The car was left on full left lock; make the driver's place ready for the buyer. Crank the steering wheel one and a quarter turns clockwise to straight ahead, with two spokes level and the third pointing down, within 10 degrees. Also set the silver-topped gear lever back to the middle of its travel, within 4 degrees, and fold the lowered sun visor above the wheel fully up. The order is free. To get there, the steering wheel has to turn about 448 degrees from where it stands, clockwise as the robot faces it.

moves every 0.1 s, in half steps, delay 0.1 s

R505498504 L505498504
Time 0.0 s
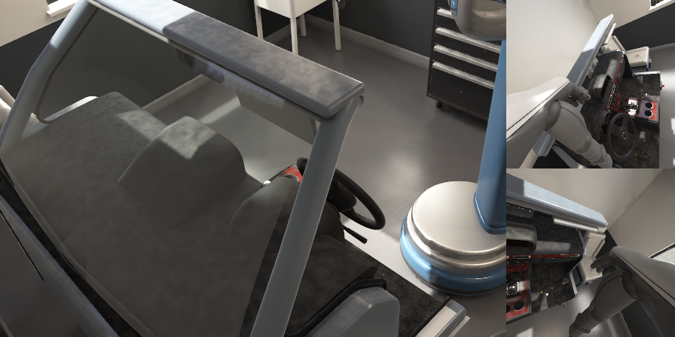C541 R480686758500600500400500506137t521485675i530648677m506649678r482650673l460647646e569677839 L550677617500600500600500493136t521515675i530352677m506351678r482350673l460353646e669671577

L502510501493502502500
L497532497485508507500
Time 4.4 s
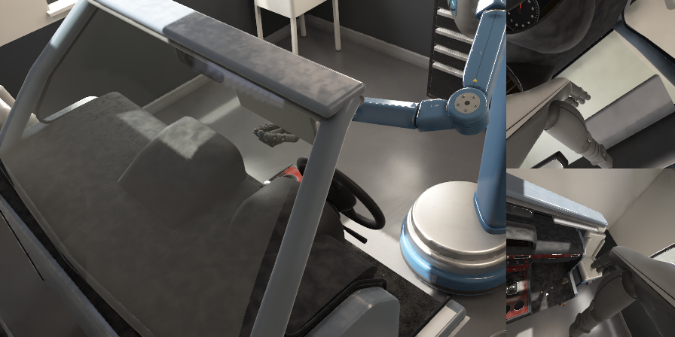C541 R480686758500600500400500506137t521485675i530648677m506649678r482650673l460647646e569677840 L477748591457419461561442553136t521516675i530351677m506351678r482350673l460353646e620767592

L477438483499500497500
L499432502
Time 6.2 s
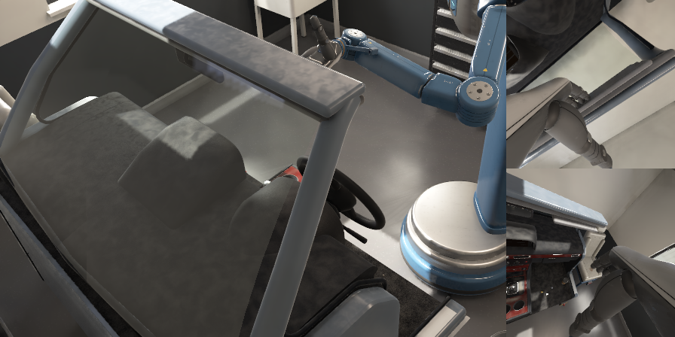C541 R480686758500600500400500506137t521485675i530648677m506649678r482650673l460647646e569677840 L498706610455420460560440553136t521516675i530351677m506349678r482350673l460353646e622753584

Lm500505501
Lm500506501
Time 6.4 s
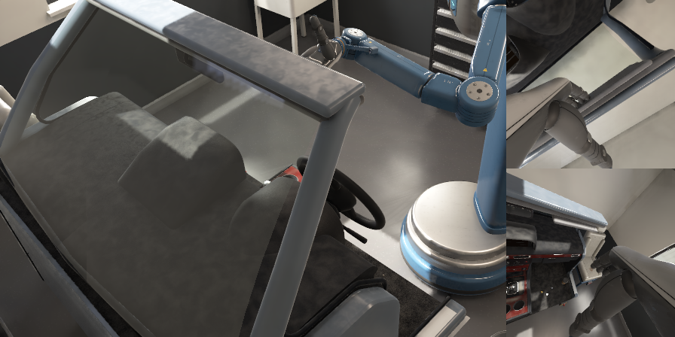C541 R479686758500600500400500506137t521485675i530648677m506649678r482650673l460647646e569677840 L498706610455420460559439553136t521516675i530351677m506349678r482350673l460353646e622753584

Li500510503
Li500512504m500506501
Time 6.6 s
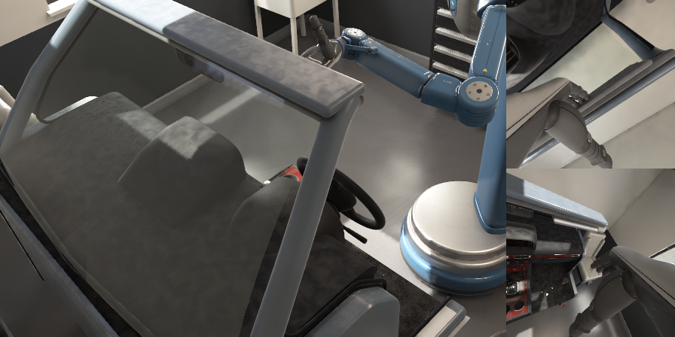C541 R479686758500600500400500506137t521485675i530648677m506649678r482650673l460647646e569677840 L498706610455420460559439553136t521516675i530351676m506349677r482350673l460353646e622753584

Li500514504
L506490507t500494501i500511503m500504501r500502500l500501501
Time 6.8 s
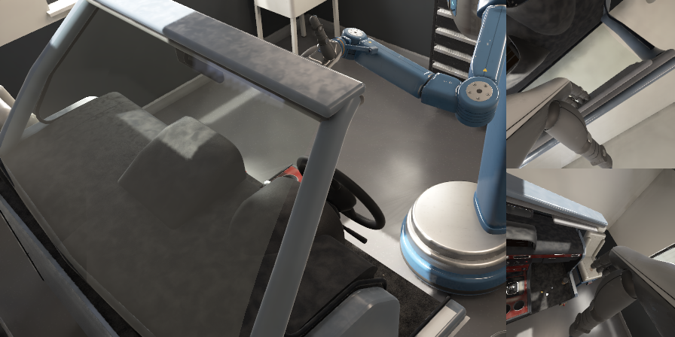C541 R479686758500600500400500506137t521485675i530648677m506649678r482650673l460647646e569677840 L498706610454421460559439553136t521516675i530351677m506349677r482350673l460353646e622753584

L513506517500502506500t500491502i500505502m500502501r500505500l500504502
L521526531504504508500t500489501i500504501r500508500l500506503
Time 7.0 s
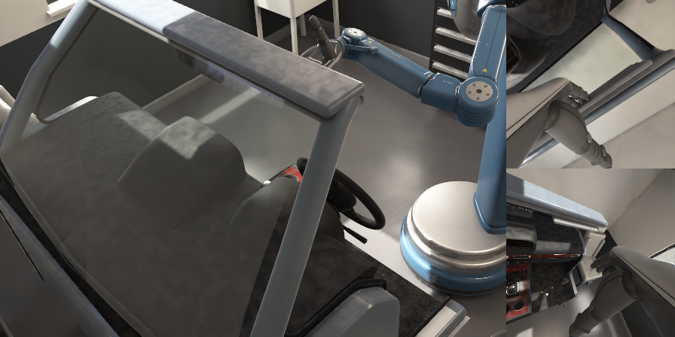C541 R479686758500600500400500506137t521485675i530648677m506649678r482650673l460647646e569677840 L498706610455420460559439553136t522512676i530351677m506349678r482351673l460354646e622753584

L522556551514506507500t500489500i499503501r500510500l500507504
L517582564523508508500t500489500r500511500
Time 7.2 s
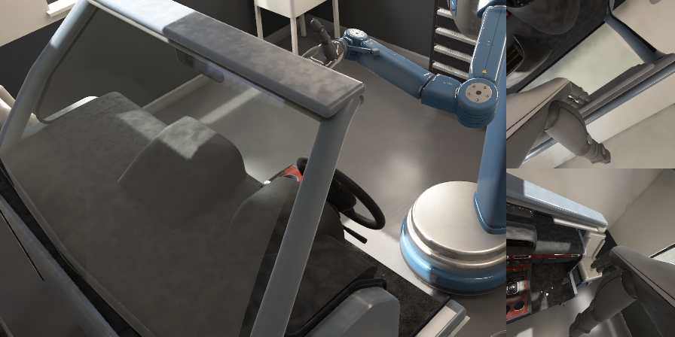C541 R480686758500600500400500506137t521485675i530648677m506649678r482650673l460647646e569677840 L499708612456420459561440551133t522507677i530355678m506351678r482355673l460357648e622754585

L507596569528510510500t499490500i500499500r500511500l500504502
L498598568531510509500t499490500r500511500l501504502
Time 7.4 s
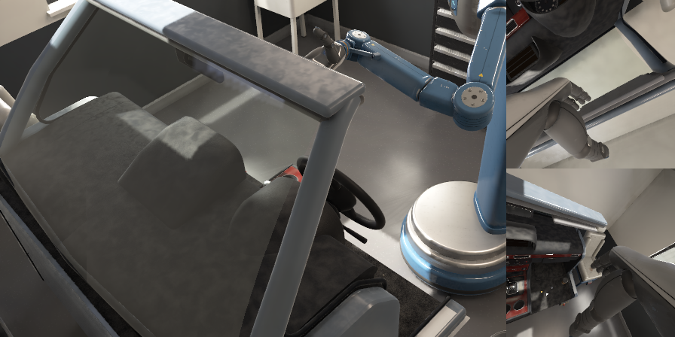C541 R480685759500600500400500506137t521485675i530648677m506649678r482650673l460647646e569677840 L502718620457423453565437542124t522498677i530355678m506351678r482364673l460361650e621760588

L495596564534510511500t500489500r500510500l501506503e473572556
L494594564536510511500t500489500i500499500r500510500l501507503e474568559
